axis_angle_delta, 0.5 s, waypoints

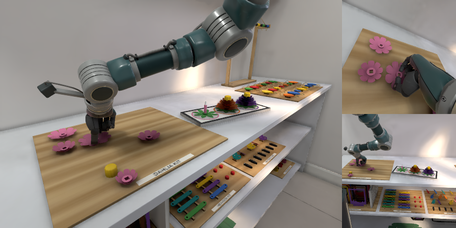R 554 -93 6, 8 11 -99, 79 -61 0, 6, tips 18 32 106, 18 64 107, 6 44 69, -10 40 61, -21 40 55. Base. Camera 100 158 261, 54 -77 -35, -82 -57 -2

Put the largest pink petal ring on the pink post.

position: 0.0 0.0 0.8; rotation: -0.07 0.59 -0.80 0.1; gripper: 0.4; thumb: 0.0 0.2 -0.1; index: 0.0 -0.2 -0.1; middle: 0.0 0.0 -0.1; ring: 0.0 0.2 0.0; little: 0.0 0.1 -0.1
base: -0.1 0.0 0.0
